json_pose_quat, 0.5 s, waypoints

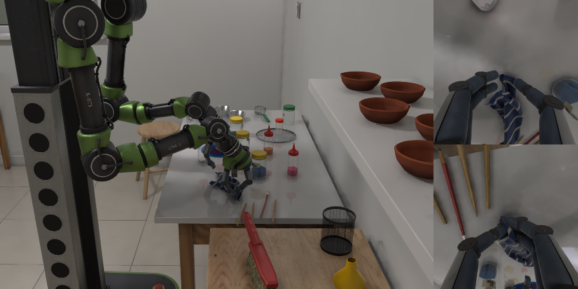R 472 -28 40, -1 14 -99, -100 -1 1, 0, tips 0 -4 142, 12 7 144, -12 7 145. L 400 169 47, 0 -1 -100, 98 22 0, 26, tips 0 22 146, 12 -21 147, -12 -21 147. Base. Camera 507 -1347 728, -7 93 -37, 100 7 -1
{"right": {"position": [0.472, -0.028, 0.040], "rotation": [0.047, -0.709, 0.702, 0.053], "gripper": 0.000, "thumb": [0.000, -0.004, 0.142], "index": [0.012, 0.007, 0.144], "middle": [-0.012, 0.007, 0.145]}, "left": {"position": [0.400, 0.169, 0.047], "rotation": [0.002, 0.626, 0.780, -0.002], "gripper": 0.026, "thumb": [0.000, 0.022, 0.146], "index": [0.012, -0.021, 0.147], "middle": [-0.012, -0.021, 0.147]}, "base": [0.000, 0.000, 0.000]}

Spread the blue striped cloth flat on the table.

{"right": {"thumb": [0.000, 0.010, 0.134], "index": [0.012, -0.006, 0.138], "middle": [-0.012, -0.006, 0.139]}, "left": {"position": [0.373, 0.153, 0.079], "rotation": [0.002, 0.635, 0.773, 0.001], "gripper": 0.038, "thumb": [0.000, 0.029, 0.146], "index": [0.012, -0.027, 0.147], "middle": [-0.012, -0.027, 0.147]}}
